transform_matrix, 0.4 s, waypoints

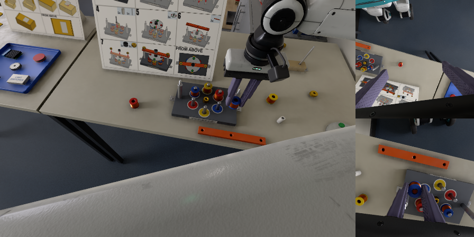R 379 -257 106, -1 0 -100, 34 94 0, 29. L 397 190 482, 0 0 -100, 0 100 0, 128. Base. Head -14 60. Camera 135 -16 510, 49 -12 -87, -24 -97 0
right matrix: -0.940 0.341 -0.009 0.379 0.341 0.940 0.000 -0.257 0.009 -0.003 -1.000 0.106; gripper: 0.029
left matrix: -1.000 -0.002 0.001 0.397 -0.002 1.000 0.000 0.190 -0.001 0.000 -1.000 0.482; gripper: 0.128
base: 0.000 0.000 0.000
head: -0.237 1.047

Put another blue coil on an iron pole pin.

right matrix: -0.869 0.495 0.004 0.417 0.495 0.869 0.002 -0.231 -0.003 0.003 -1.000 0.087; gripper: 0.000
left matrix: -1.000 -0.002 0.000 0.397 -0.002 1.000 -0.001 0.190 0.000 -0.001 -1.000 0.482
